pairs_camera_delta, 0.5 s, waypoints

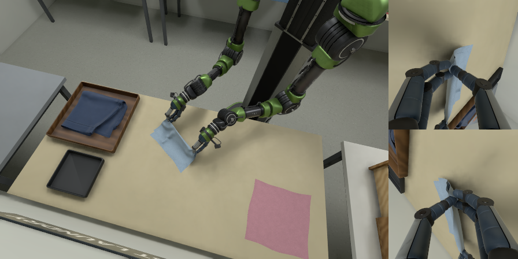R -136 -56 1106, -49 69 53, 65 -11 75, 0, tips 0 -2 144, 12 8 147, -12 6 146. L 4 107 1026, -50 68 53, -59 18 -79, 0, tips 0 3 145, 12 -13 143, -12 -6 147. Base. Camera 1016, 3 -47 -88

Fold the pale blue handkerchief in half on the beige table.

R: position x=+23 y=-7 z=+29 rotation rx=-3.0 ry=-3.7 rz=+2.3 thumb thumb_x=+0 thumb_y=+24 thumb_z=-15 index index_x=+0 index_y=-23 index_z=-12 middle middle_x=+0 middle_y=-21 middle_z=-12 | L: position x=+25 y=-5 z=+29 rotation rx=-3.1 ry=-3.7 rz=+1.9 thumb thumb_x=+0 thumb_y=-26 thumb_z=-17 index index_x=+0 index_y=+11 index_z=-4 middle middle_x=+0 middle_y=+24 middle_z=-13 | base forward=+0 left=+0 turn_left=+0.0
